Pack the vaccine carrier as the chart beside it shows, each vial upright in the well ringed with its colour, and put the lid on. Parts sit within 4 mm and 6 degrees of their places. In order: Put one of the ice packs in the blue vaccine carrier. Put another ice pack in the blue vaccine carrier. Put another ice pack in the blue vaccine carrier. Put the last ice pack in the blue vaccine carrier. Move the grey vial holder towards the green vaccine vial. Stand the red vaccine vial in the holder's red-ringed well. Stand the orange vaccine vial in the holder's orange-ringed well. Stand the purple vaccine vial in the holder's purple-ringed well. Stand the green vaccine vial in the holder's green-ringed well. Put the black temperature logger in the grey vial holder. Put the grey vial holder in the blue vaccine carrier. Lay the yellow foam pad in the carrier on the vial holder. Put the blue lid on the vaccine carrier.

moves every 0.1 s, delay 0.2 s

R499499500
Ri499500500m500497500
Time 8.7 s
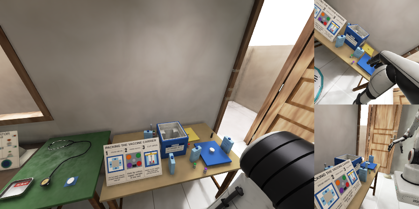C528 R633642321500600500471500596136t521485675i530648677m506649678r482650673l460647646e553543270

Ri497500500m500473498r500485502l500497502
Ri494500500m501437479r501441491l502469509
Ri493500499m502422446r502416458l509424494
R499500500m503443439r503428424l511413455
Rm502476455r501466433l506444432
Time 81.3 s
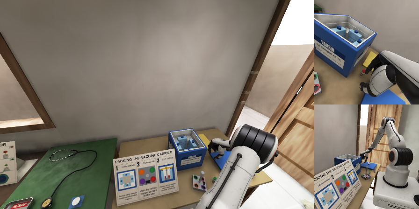C528 R616695394484599494468501595020t521538677i522596678m509562605r486557594l470555584e580573313

R494519512501502500500
R497515504
R498508500
R498502499502500499500
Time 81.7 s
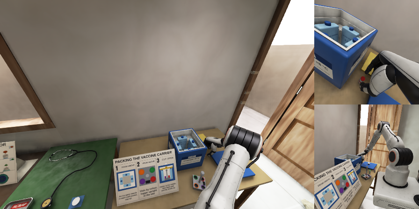C528 R612705404483598494471501596020t521538677i522596678m509562605r486557594l470555584e581580318

hold
Rm499500500
R500498500i501500500
hold
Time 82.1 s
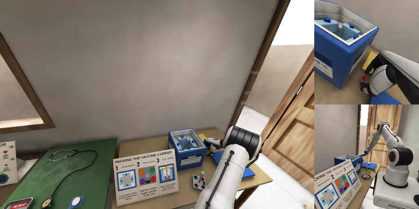C528 R612706404483598495471500596020t521538677i522596678m508562605r486557594l470555584e581580318

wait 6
R499499498
hold
hold
hold
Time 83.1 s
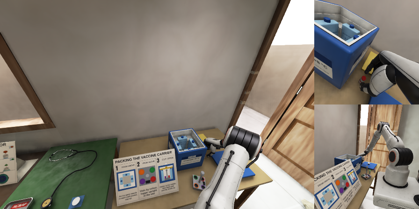C528 R612706404483599495471500596019t521538677i523596678m508562605r486557594l470555584e581579318

R498506503
R497512505t500503500i500497500
R497514504t500505500i500494500
R499510501
R499505499t500504500i501494499
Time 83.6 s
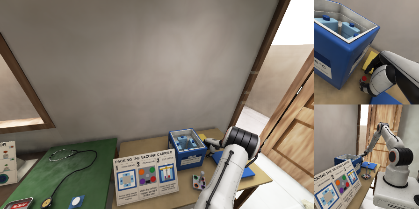C528 R611709405483598495471500596018t522539677i523595679m508562605r486557594l470555584e582583320

Rt500504500i501494500
Rt500504500i501494500
Rt500504500
Rt500504500i500494500
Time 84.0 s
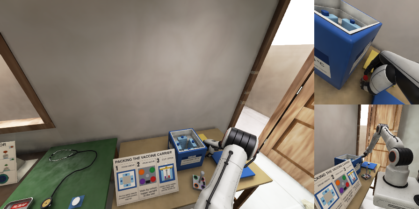C528 R611712405483598495471500596008t522544677i524587678m508562605r486557594l470555584e582583320

Rt500501499i500497499
Rt500504499i500494498m500500498r500500498l500500499
Rt500509497i500491496m500500495r500500496l501500496
Rt501511497r500500496
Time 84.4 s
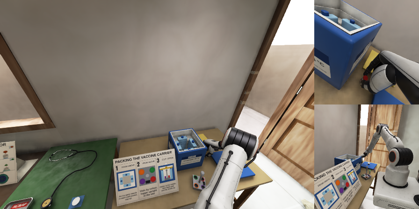C528 R611712405483598495471500596006t522546677i524584679m508562605r486557594l470555584e582583320

Rt501511497i500491497m501500495r500500496l501501496
Rm501500496r500500496l501501496
Rm501500496r500500496
R500497499m500500496r500501496l500501497
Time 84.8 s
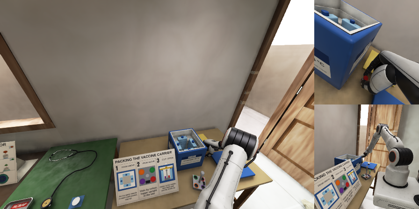C528 R611712405483598495471500596004t521547676i523583678m509562599r486557588l470556579e582583320

R500489499m500500496r500501496l500501497
R501479498m500500496r500501496l500501497
R505471490m500500496r500501496l500501497
R510470480m500500496
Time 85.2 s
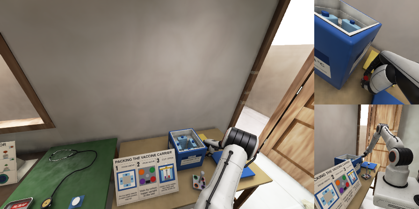C528 R611709405483599495471500596004t521547676i522583678m509563595r486557584l470557576e581581319

R517474469m500501496r499502498l500501498
R522480460
R525486455
R525489453r500502499l500501499
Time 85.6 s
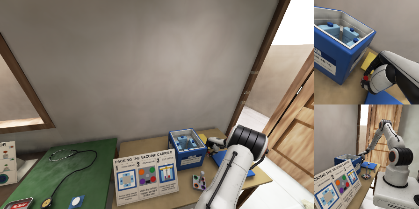C528 R618697393484599496471499596004t521547676i522583678m509564590r486559581l469559573e582572310

R520491452
R512490451
R494489455
R475488461
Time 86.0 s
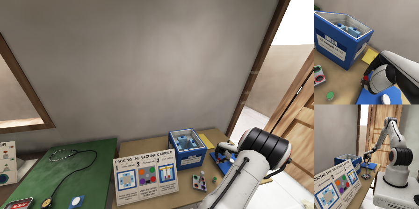C528 R627693375484599497471499596005t521547676i522583678m509564589r486561580l469560572e583567300

R460489473
R452491483
R448494489
R448498491
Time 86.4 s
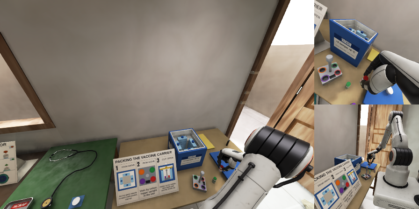C528 R612688360484599497472499596004t521547676i522583678m509564589r486561580l469560572e573555292

R449507492
R455517493
R471526495
R486529498
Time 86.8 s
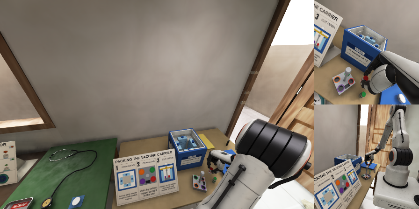C528 R591691357484599495471500596004t521547676i522583678m509564589r486561580l469560572e563550289

R495525499
R499517499
R500508500
R500502500500500500500
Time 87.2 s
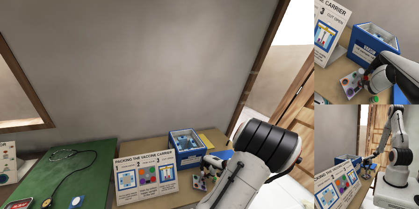C528 R587701356483598495471500596004t521547676i522583678m509564589r486561580l469560572e568554294

hold
hold
hold
hold
Rt500510498
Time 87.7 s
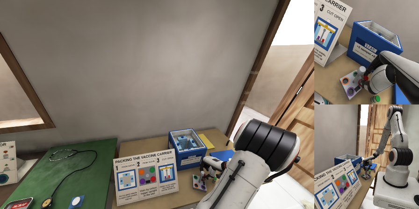C528 R588702356483598495471500596004t521547676i522583678m509564589r486561580l469560572e568554294

hold
hold
hold
R499501499
R499502499501500499500
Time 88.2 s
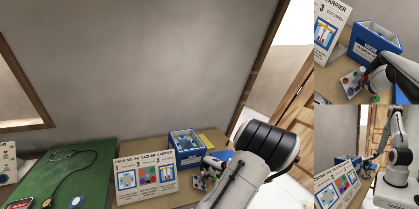C528 R588702356483598495471500596004t520547676i522583678m509564589r486561580l469560572e568554294

R500503500
R500503500
R499504500
R499504500
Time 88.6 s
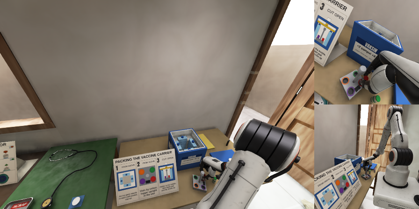C528 R588704356484599496471499596004t520547676i522583678m509564589r486561580l469560572e569555295

R499503500
R499503499
hold
hold
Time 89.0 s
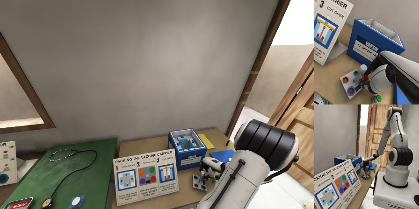C528 R588705356484599496471499596004t519547676i522583678m509564589r486561580l469560572e570555296

R500499500
hold
hold
hold
R499505500
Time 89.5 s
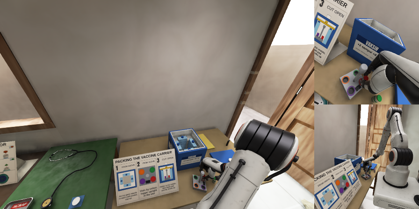C528 R588706356484599496471499596004t520547676i522583678m509564589r486561580l469560572e570556296

R499510499
R499511499
R500509500
R500505500
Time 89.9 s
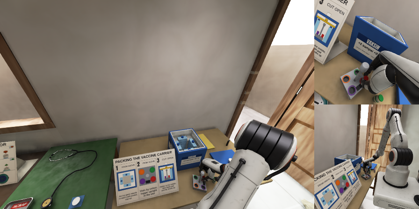C528 R588710356484599496471499596004t519547676i522583678m509564589r486561580l469560572e572558297

Rt502510497
hold
hold
Rt501505499i501496499
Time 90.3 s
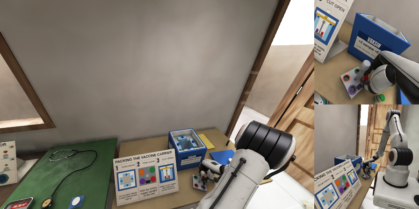C528 R588711356484599496471499596004t520548676i522583678m509564589r486561580l469560572e573558298

R500498500t500500501i500499500
Rt500499500i500501500
Rt500498500i500501500
Rt500498499i499502499
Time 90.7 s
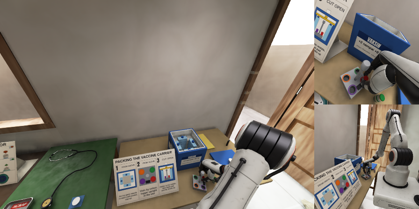C528 R588710356484599496471499596006t519546677i522584678m509564589r486561580l469560572e573558298

Rt500497500i499503500
Rt501492500i499510500m500499506r500499502l501498505
Ri499510500r500497509l500498504
Rt502495500m500498511r500499507l501497508
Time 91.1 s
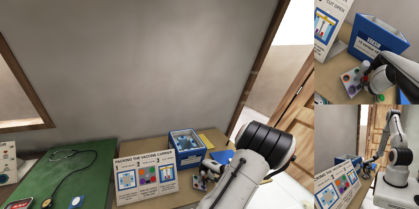C528 R588710356484599496471499596012t519542677i522588678m509563590r486560580l469559573e573558298

Rm500500506r500499504l500499505
R499498499m499501506r500500503l500500505
R499489499m499500503l500500502
R499478500m500500503r500500503l501500502
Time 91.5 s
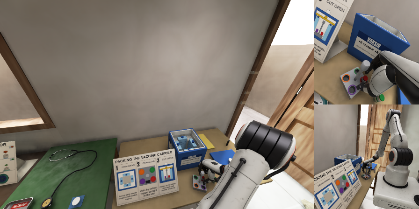C528 R588710356484599496471499596020t521537677i521596678m509562600r486558588l469557580e573558298

R499467500m500500503r500500503l501500502
R499460500m500500503l501500502
R500453499m500500503r500500503
R499447500r500499502l501499501
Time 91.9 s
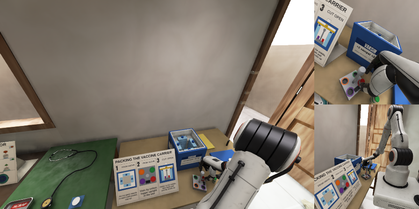C528 R588695356485599496471499596020t521537677i521596678m509562604r486558592l469557583e565551291

R499446500
R499446501499500501500l500499501
R499447503499501501500
R498448508499502501500
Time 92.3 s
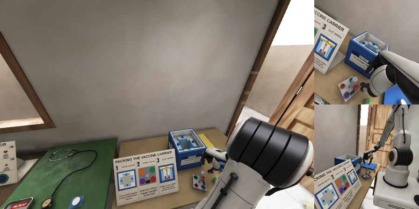C528 R588674356485599497471499596020t521537677i521596678m509562605r486557593l470556584e551544280

R496452520499505501500
R494460531499509501500
R492472541499512501500
R490483548500514501500
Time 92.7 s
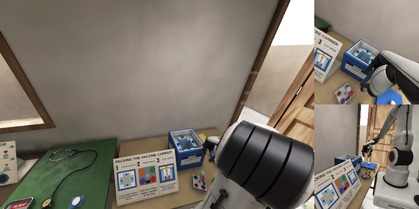C528 R586652367484599497482500598020t521537677i521596678m509562605r486557593l469555585e542541275

R489492551501515500500
R490497552501516500500
R490499551502516500500
R490499550502516499500
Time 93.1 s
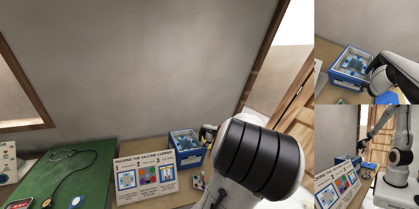C528 R582649386482598499501502600020t521537677i521596678m509562605r486557593l469555585e542542280

R490499545502515499500
R490499543502513499500
R491499540502512499500
R492499538502512499500
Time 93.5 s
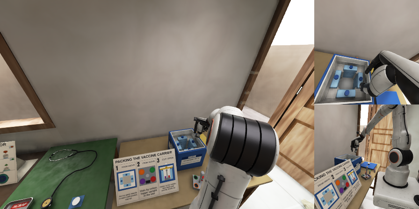C528 R577649409482598503525502597020t521537677i521596678m509562605r486557593l469555585e543544288

R493499535502511499500
R493499534502511499500
R493500533502511499500
R493500533501510499500
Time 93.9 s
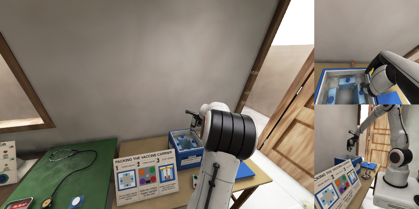C528 R575649423483598506540501592020t521537677i521596678m509562605r486557593l469555585e543547297

R493500535501511499500
R492500538501512499500
R491500543501513499500
R491500547501514499500
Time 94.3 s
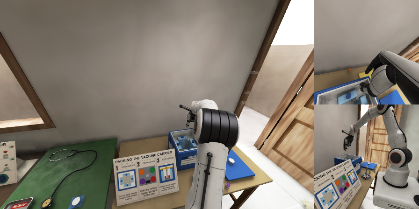C528 R571649442485598509556501583020t521537677i521596678m509562605r486557593l469555585e543552308

R490504549501515499500
R490511548501515499500
R491523544501514499500
R493534536501512499500
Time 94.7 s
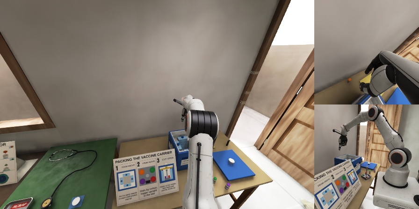C528 R567652463487598512573501568020t521537677i521596678m509562605r486557593l469555585e540566326

R495544525501508499500
R498550513501504499500
R499554505
R500555500
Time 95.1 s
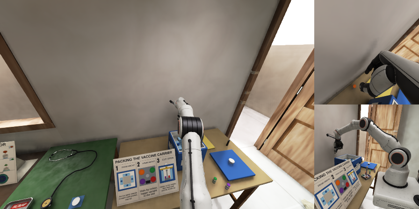C528 R566671473489598513580501560020t521537677i521596678m509562605r486557593l469555585e539582339

R500555498
R501552498
R500547498
R500538498
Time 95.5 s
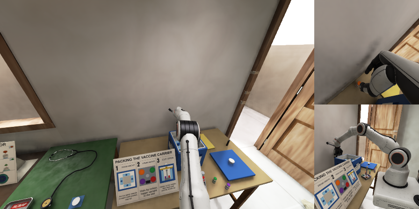C528 R565692473489598514580501560020t521537677i521596678m509562605r486557593l469555585e539591344

R500527498
R501519498
R501509499
hold
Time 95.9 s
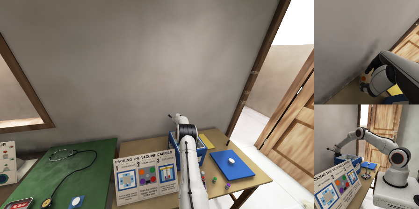C528 R566705473489598514580501560020t521537677i521596678m509562605r486557593l469555585e539598347

hold
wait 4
R503506500
R506512502t500503500i500498500
R504513502t500505500i500496500
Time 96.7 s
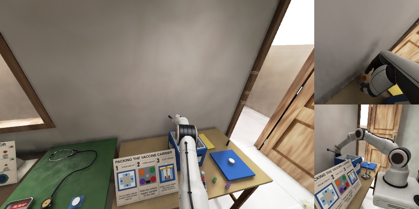C528 R566706473489598514580500560020t521537677i521596678m509562605r486557593l469555585e540599347

R501509500
R499504499t500504500i500496500
Rt500504500i500496500
Ri500496500
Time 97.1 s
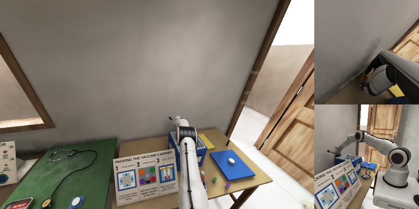C528 R567712474489598514580501560013t521542677i522593678m509562605r486557593l469555585e540603348

R500499499t500504500i500496500
Rt500504500i500496500
Ri500496500
Rt500504500i501495500
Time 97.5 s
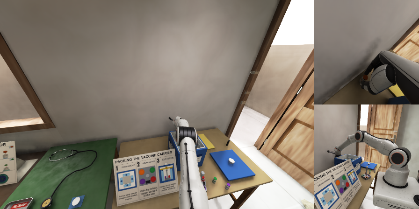C528 R567712474489598514580500560006t522547677i522588678m509562605r486557593l469555585e540603348

Rt500501500i500499500
Rt500505498i501496498m500500498r500500499l501500499
Rt500508497i501492497m500499495r500500496l501501496
Rt500509497i501491497
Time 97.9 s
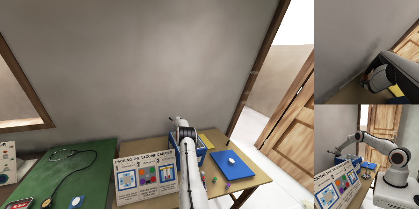C528 R567712474489598514580500560005t522548677i522587678m509562605r486557593l469555585e540603348

Rm500500495r500500496l501501496
Rt501508498m500500495r500500496l501501496
Rr500500496
R500498499501501500500m500500496r499501496l500501497
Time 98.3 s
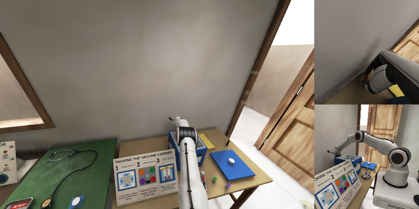C528 R567712474489598514580500560003t521549676i522585677m509562599r486557588l470557579e540603348

Rm500500496r499501496l500501497
R500499499500500500500
R500499499m500500496r500501496l500501497
hold
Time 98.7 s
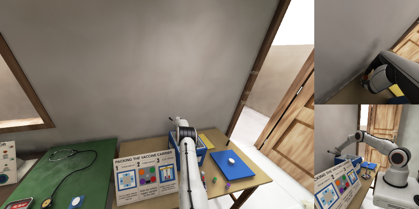C528 R567712474489598515580500560003t521549676i522585677m510562594r486558583l470558575e540603348

Rm500501497r500502497l500501497
hold
R499497499t502508498m499502498r499502499
R499488499
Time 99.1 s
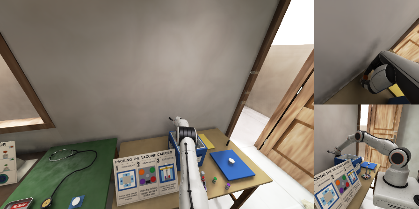C528 R568712474489598514580500560003t521549676i522585677m510562591r486559580l469559573e540603348

R500477499
R500465499
R500458498
R499451499
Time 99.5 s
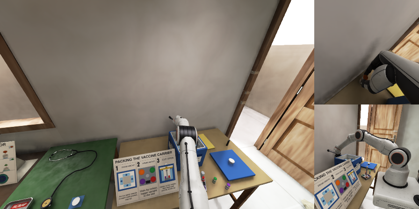C528 R567705474489598515580500560004t522549676i522585677m509564589r485560580l469559572e540598347

R500447499
R500445499
R500444499
R499443499
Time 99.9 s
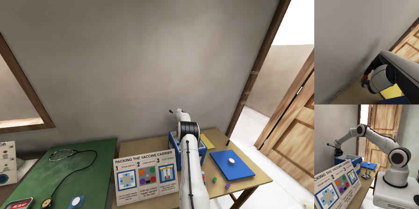C528 R568681474489598515580500560004t522549676i522585677m509564589r485560580l469559572e539587342

R499444497
R500445492500502500500
R500448485500504500500
R500455473499508500500
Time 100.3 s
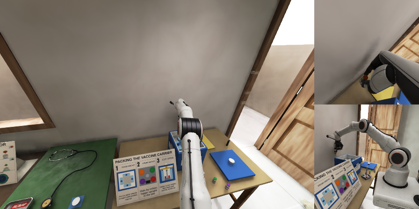C528 R567660473489598515580500559004t522549676i522585677m509564589r485560580l469559572e539579337

R501464461499512500500
R502479452499514500500
R502489446499516500500
R502497443498517500500
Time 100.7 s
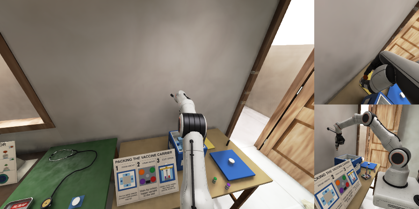C528 R568642458492598518589499545004t522549676i522585677m509564589r485560580l469559572e536564325

R502501444498517500500
R502503444498517500500
R502502444498517500500
R502502444498517500500
